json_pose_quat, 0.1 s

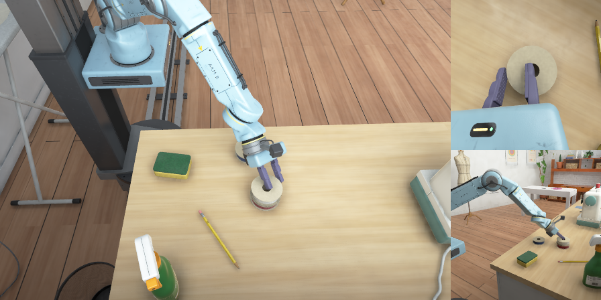R 504 -606 854, 33 -70 -63, -79 -57 22, 31. Camera 380 -993 1501, 2 61 -79, 100 -4 -1
{"arm": {"position": [0.504, -0.606, 0.854], "rotation": [0.280, 0.824, -0.369, 0.326], "gripper": 0.031}}

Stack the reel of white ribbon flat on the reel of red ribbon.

{"arm": {"position": [0.503, -0.606, 0.849], "gripper": 0.000}}
